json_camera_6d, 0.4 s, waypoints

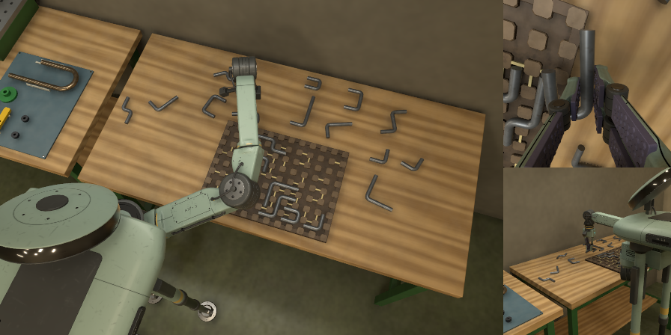R -14 -193 1455, 3 39 92, 0 -92 39, 13. Base. Camera 1332, -3 -39 -92
{"arm": {"position": [-0.014, -0.193, 1.455], "rotation": [-1.000, 0.015, 0.025, -0.004, -0.920, 0.391], "gripper": 0.013}, "base": [0.000, 0.000, 0.000]}

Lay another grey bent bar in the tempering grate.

{"arm": {"position": [-0.036, -0.169, 1.445], "rotation": [-0.895, 0.420, -0.149, -0.444, -0.818, 0.364], "gripper": 0.000}, "base": [0.000, 0.000, 0.000]}
